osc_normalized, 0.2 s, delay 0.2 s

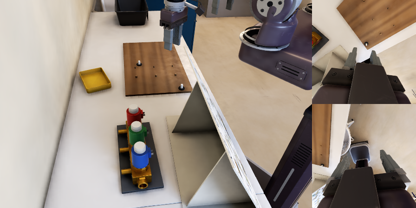R 453 -146 217, 0 0 -100, 0 -100 0, 94. L 347 261 198, 1 -1 -100, 22 -98 1, 42. Base. Camera -235 828 571, 59 -51 -63, -64 -77 2

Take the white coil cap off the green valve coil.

[0.001, 0.003, 0.000, 0.000, 0.000, 0.000, -1.00, -0.152, 0.239, -0.010, 0.007, -0.008, 0.221, 0.10, 0.000, 0.000, 0.000]
